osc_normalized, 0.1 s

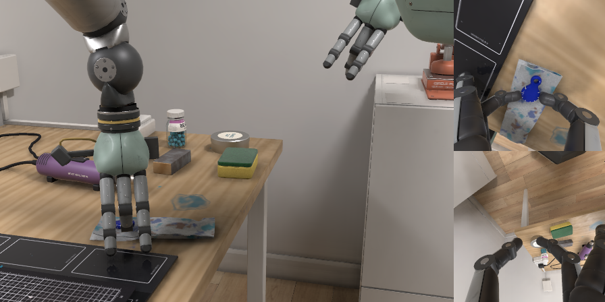R 418 -100 196, 33 18 -93, -50 87 -1, 23, tips 0 -21 145, 23 102 129, 0 19 147, -23 103 129. L 351 395 9, -9 3 -100, 94 -31 -10, 26, tips 0 24 129, 23 -94 137, 0 -20 131, -23 -92 138. Camera -371 639 366, 82 -48 -31, -50 -86 -1

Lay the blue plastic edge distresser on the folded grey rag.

[0.000, 0.000, 0.000, 0.000, 0.000, 0.000, 0.64, 0.000, 0.000, 0.000, 0.000, 0.000, 0.000, 0.000, 0.000, 0.000, 0.000, 0.000, 0.000, 0.000, 0.000, 0.000, 0.000, 0.000, 0.000, 0.64, 0.000, 0.011, -0.001, 0.000, -0.012, -0.006, 0.000, -0.022, 0.005, 0.000, -0.012, -0.008]
